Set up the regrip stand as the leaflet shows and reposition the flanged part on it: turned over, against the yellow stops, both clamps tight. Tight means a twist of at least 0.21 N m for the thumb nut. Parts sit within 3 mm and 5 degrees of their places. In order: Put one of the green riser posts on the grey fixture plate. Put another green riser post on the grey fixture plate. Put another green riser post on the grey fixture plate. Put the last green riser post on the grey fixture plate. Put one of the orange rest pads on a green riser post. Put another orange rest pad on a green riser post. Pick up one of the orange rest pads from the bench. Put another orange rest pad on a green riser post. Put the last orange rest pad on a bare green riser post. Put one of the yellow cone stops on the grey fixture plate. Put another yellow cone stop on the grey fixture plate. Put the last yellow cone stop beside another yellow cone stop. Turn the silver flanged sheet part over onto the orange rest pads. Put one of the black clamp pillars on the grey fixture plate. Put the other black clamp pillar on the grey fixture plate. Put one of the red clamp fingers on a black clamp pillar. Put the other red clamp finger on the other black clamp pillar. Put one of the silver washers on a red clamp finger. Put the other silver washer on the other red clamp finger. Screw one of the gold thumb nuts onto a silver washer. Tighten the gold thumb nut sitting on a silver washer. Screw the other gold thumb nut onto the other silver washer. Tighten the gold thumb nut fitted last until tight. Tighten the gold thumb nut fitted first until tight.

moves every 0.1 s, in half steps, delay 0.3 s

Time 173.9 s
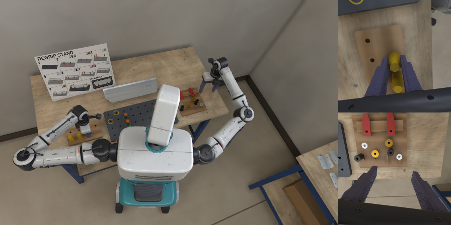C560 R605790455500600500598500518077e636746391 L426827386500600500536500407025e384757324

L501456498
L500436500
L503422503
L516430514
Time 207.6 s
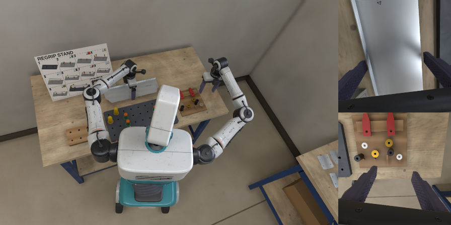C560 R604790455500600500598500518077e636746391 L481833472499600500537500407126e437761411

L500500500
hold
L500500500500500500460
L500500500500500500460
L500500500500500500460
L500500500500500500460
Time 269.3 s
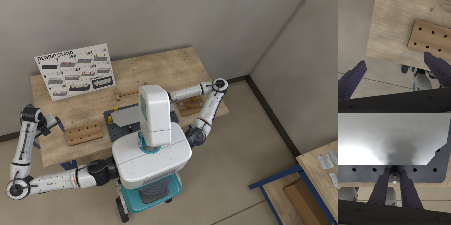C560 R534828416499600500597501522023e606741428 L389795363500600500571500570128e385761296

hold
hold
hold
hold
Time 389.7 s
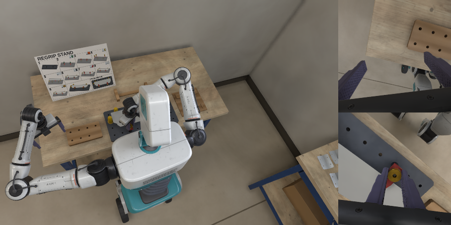C560 R487819398500600501437501422028e550724428 L389795363500600500571500570128e385760295

hold
hold
hold
R500500500500500500516
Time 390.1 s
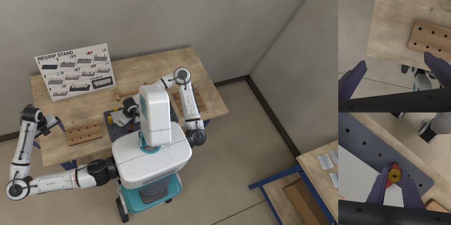C560 R487819398500600501437501423027e550724428 L389795363500600500571500570128e385760295

hold
hold
hold
hold
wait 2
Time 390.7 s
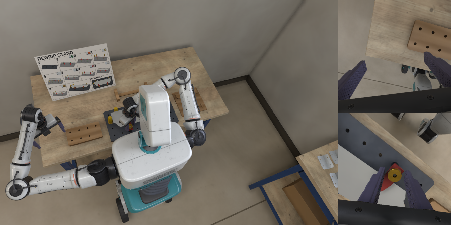C560 R487819398500600501437501423043e550724428 L389795363500600500571500570128e385760295

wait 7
R500478500
R503456499
R509448505500494500500
R519456513500486500500
R535474522500478500500
R549490531500470500500
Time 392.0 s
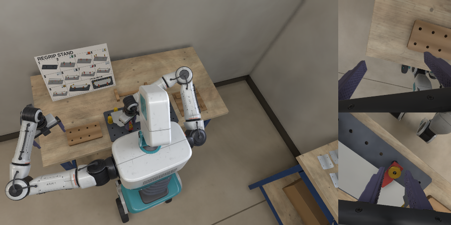C560 R488813398500600501437501422043e552722428 L389795363500600500571500570128e385760295

R554498533500466500500
R554500533501466498500
R554500535501466498500
R553500537501466498500
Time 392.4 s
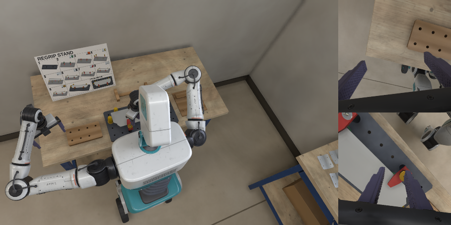C560 R496808404499600501453500412043e562721430 L389795363500600500571500570128e385760295

R556502536501466498500e565512501
R554502535500466500500
R554500535500466500500
R554500533499468497500
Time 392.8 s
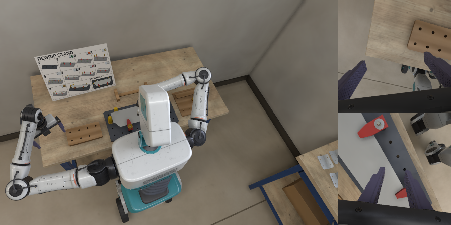C560 R508808411500600501477501403043e577725432 L389795363500600500571500570128e385760295

R553502531501468498500
R552502532501466498500
R554502535501466498500
R553502537500466500500
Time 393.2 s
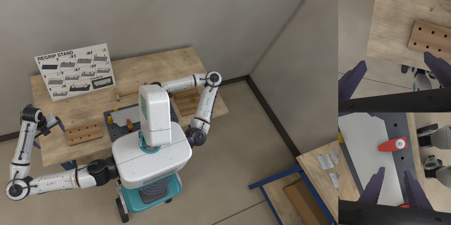C560 R520808418499600500502500400043e592729430 L389795363500600500571500570128e385759295

R554500535500466500500e554516476
R552500534501466498503
R550500534501466498500
R552500532501466498500
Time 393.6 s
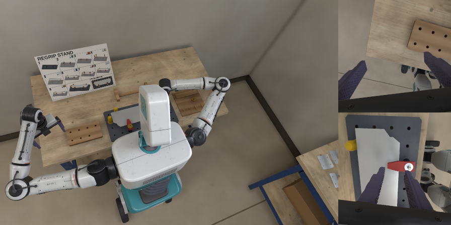C560 R532809426499600500528500404043e605735427 L389795363500600500571500570128e385759295

R554500533500466500496
R554500535500466500500
R554500535501466498500
R554500535503466499506
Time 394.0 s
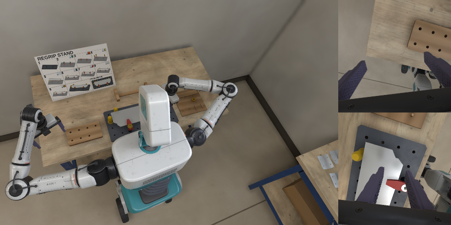C560 R543809433499600500552500414046e616739421 L389795363500600500571500570128e385760295

R554502535503466499500
R554504533500466500500
R556502534501466498500
R554500535501466498500
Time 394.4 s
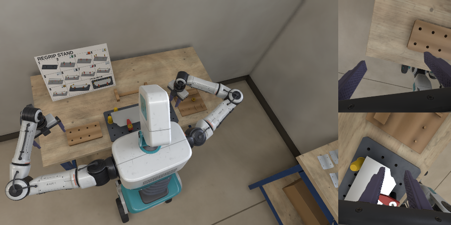C560 R555809440499600501572501431042e625744415 L389795363500600500571500570128e385760295

R554500535501466498500
R553502537500466500500
R551500536500466500500
R551500536501466498500
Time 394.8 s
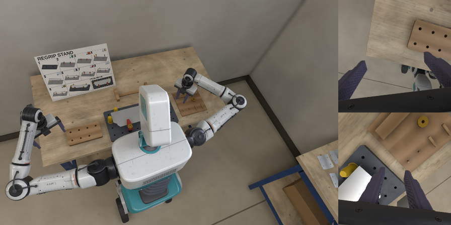C560 R567809448499600500587501451042e631748409 L389795363500600500571500570128e385760295

R552502534501466498500
R552502534501466498500
R552502534503466499500
R552506532502466501500
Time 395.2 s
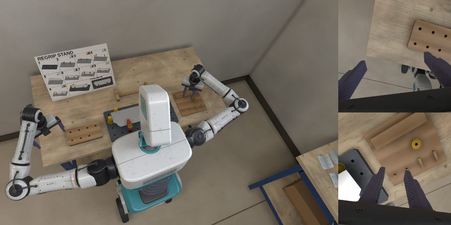C560 R579809455499600500597501475042e634750406 L389795363500600500571500570128e385760295

R547516529500466500500
R538528525501470498500
R526544517501482498500
R516558510
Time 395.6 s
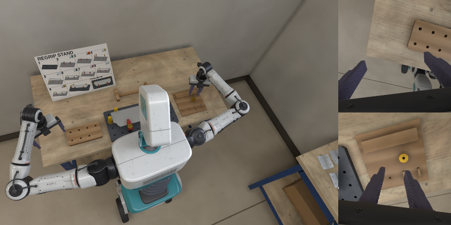C560 R590810462499600500600501501042e636752403 L389795363500600500571500570128e385760295

R508566503e501504498
R500568500
R498554499
R500536500
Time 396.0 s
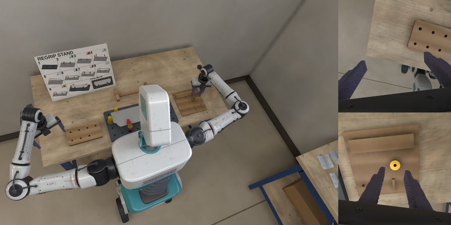C560 R595821466499600499599501512042e636753403 L389795363500600500571500570128e385760295

R500516500
hold
hold
hold
